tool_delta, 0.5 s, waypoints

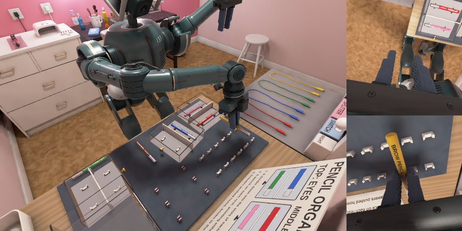R 215 499 452, 18 96 -20, 75 0 66, 11. L 192 244 741, 0 100 0, -76 0 -65, 28. Base. Camera 599, -2 70 71, 100 3 0

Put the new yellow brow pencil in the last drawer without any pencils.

R574321478500501500489 L500500500 B500500500
